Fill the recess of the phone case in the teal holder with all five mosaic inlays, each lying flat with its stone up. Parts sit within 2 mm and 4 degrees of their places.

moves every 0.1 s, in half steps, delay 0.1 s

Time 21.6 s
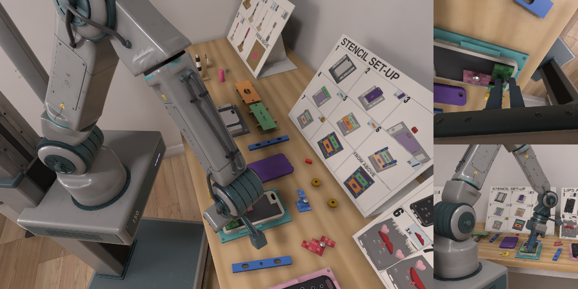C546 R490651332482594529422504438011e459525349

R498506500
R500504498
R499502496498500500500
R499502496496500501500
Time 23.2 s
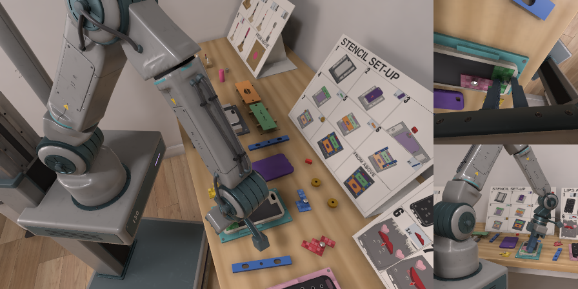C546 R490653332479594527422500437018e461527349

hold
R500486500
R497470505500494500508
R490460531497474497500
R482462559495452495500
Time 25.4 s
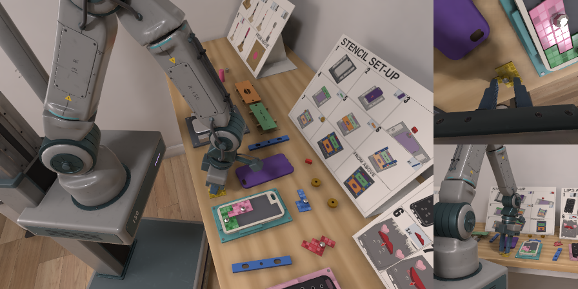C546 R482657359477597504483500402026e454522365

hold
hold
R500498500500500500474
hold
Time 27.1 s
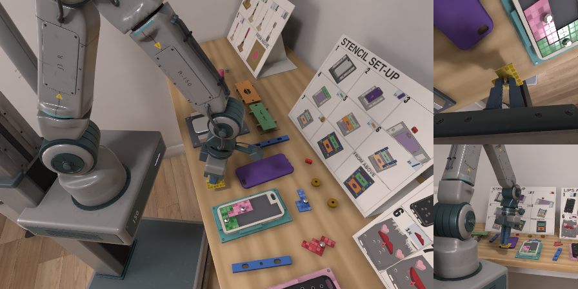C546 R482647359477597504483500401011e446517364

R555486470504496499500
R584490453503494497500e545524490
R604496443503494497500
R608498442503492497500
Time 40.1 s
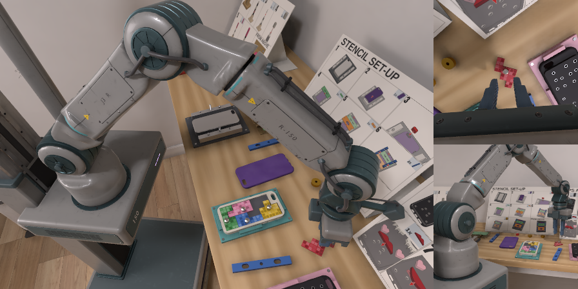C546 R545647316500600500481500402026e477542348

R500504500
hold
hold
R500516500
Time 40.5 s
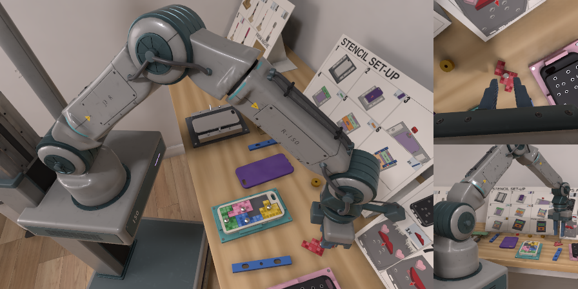C546 R546649316500600500482500402026e477543347

R500532500
R500540500500498500500
R498538498
R498528500
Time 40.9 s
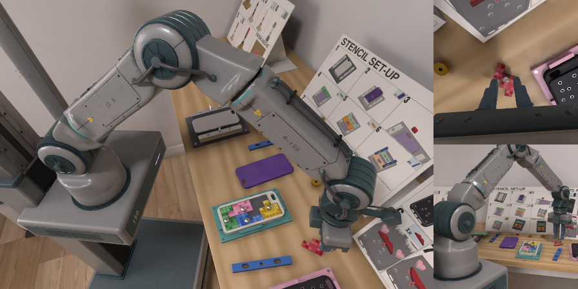C546 R546655316500600500483500401026e480546346

R498514502
R498506502
hold
hold
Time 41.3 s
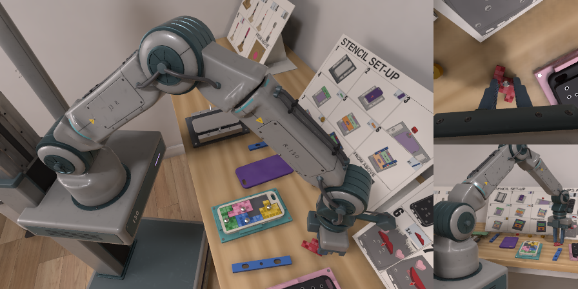C546 R546658316501600500483500401026e480547346

R500498500500500500474
hold
hold
hold
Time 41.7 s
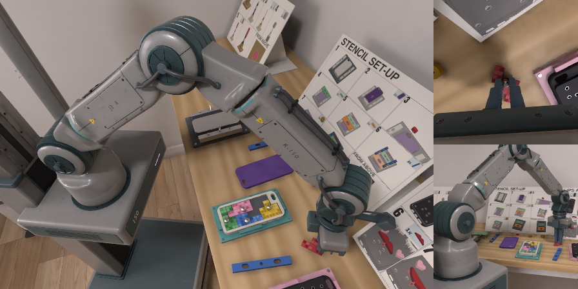C546 R546658316501600500483500401010e480547346

R500498500
R500480500
R500460500
R500450500
R500452500
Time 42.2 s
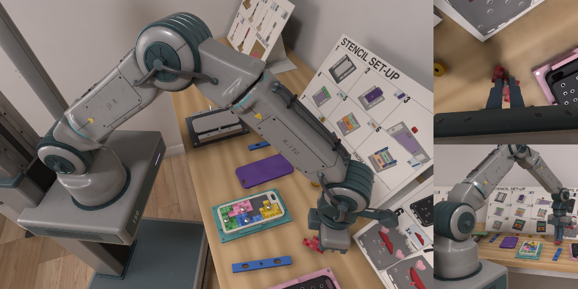C546 R546652316501600500483500401011e478544347

R500470500
hold
hold
hold
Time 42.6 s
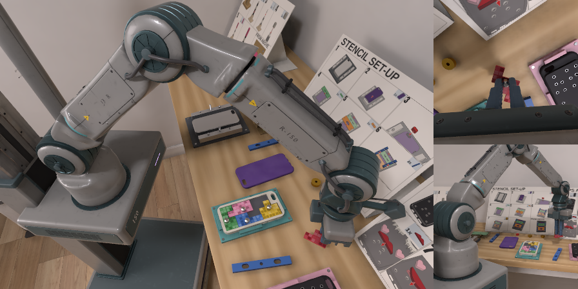C546 R546647316501600500483500401011e477542347

R495494503500512500500
R486488509500524500500
R471488518498544500500
R461490527496560501500
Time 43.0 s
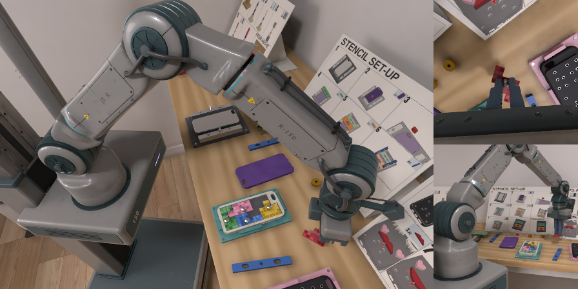C546 R544646317501600499471500404011e475539350

R457494528494570501500
R458496525495572503500
R460498525497574503500
R460498525497574503500e488492548
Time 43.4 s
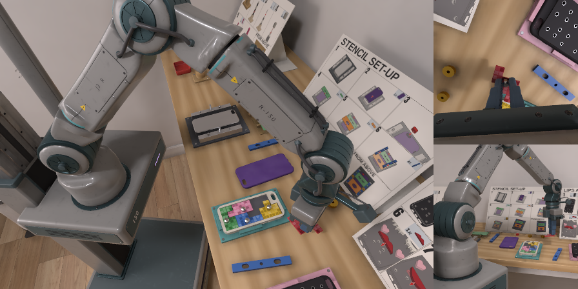C546 R536645322499600496432496427011e472536358

R462498524497574503500e490494547
R465498526499574504500e492496541
R462500524499574504500
R460502525499574504500
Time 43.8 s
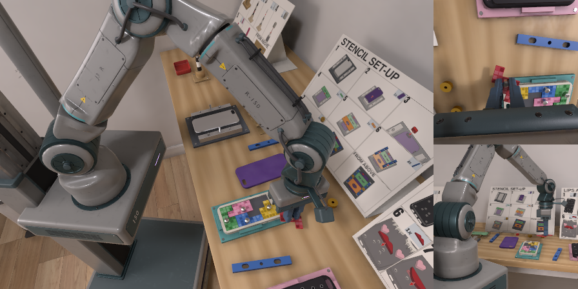C546 R527644327494600496404494474011e469534367

R461500527499574504500
R463500526499574506500
R461502529501572506500
R460504531501572504500
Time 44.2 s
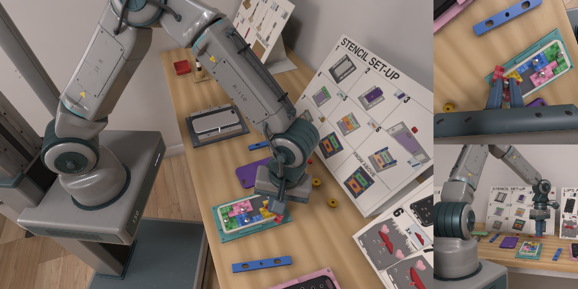C546 R518645332490599500405490528011e467533374

R460504531501568504500
R463508528501560504500
R476518520500540502500
R488522509500522502500
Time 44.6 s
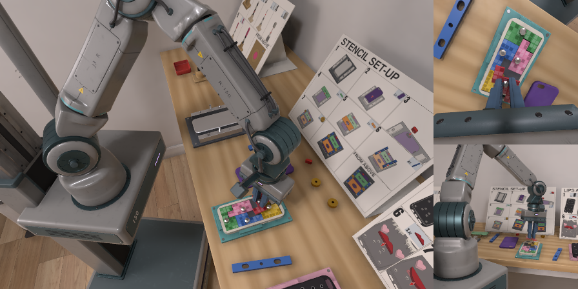C546 R509646339488599506430487570011e464532379

R495522503502510502500
R498518500
R498512498
R500508498
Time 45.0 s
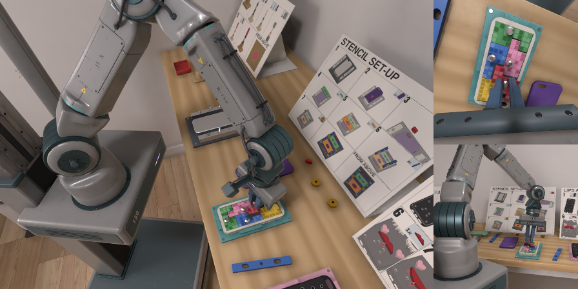C546 R507651340488599508438486577011e466534380

hold
hold
hold
R498502500498500498500
R496504501
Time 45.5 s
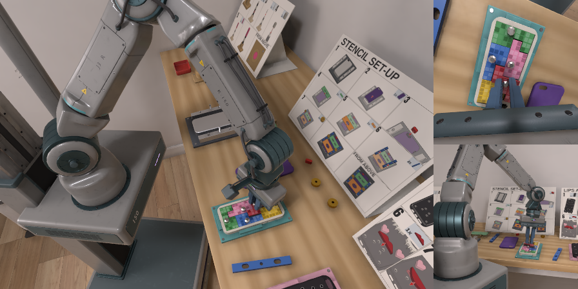C546 R507651339489599508438487577011e466534380

R498504502498500500500
R500506502
R504504499
R506502499
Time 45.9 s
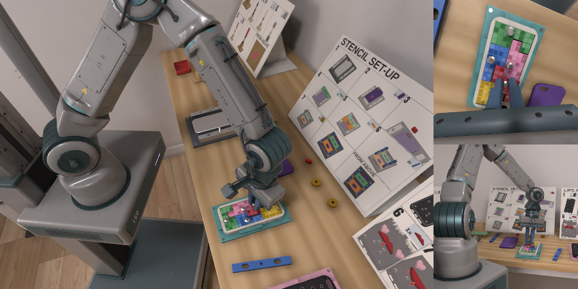C546 R507652340489599507438488578011e466534380

R504502499497500497500
R500502500494500493500e492498512
R500502498494500489500
R500504500494500489500
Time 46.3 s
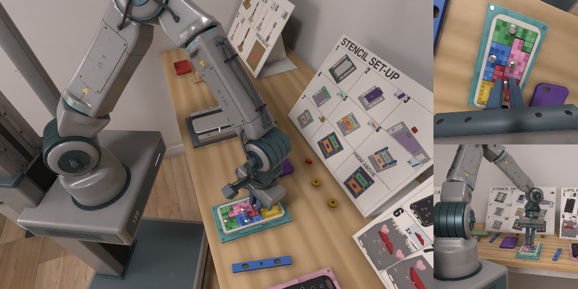C546 R508653340492600504438492578011e465534382

R500506500494500489500
R500506500494500491500
R500504500495500495500
hold
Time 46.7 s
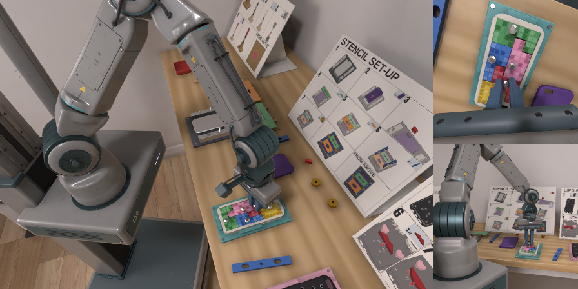C546 R508654340499600500437499578011e463532382

hold
R502502500500500500515
R502502500500500500507
hold
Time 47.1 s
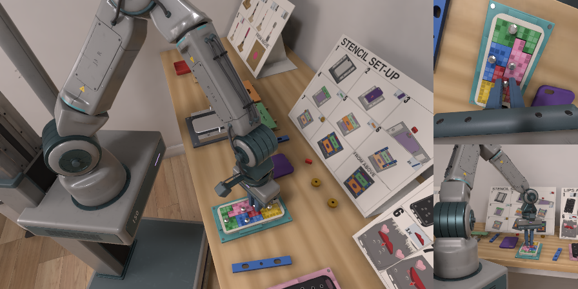C546 R508654340500600499437500578023e463532383

hold
hold
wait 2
R498482500
R498460498500500500540
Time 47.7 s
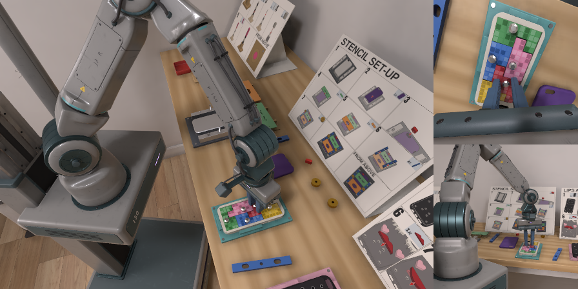C546 R508654340500600499437500578018e463533383

R498434500500500500540
R500416500502500500540
R500410502502500500540
R500418502500500502540
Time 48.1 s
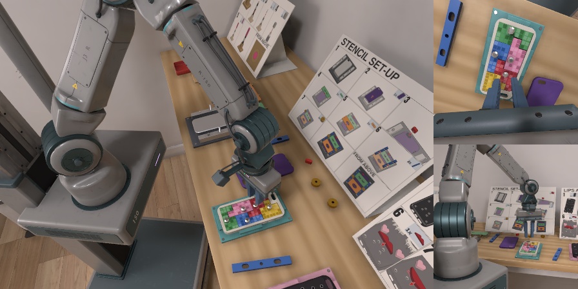C546 R508639340500600500437500578045e452524383

R500440500500500502540
R500460498500500500540
R499480496
hold
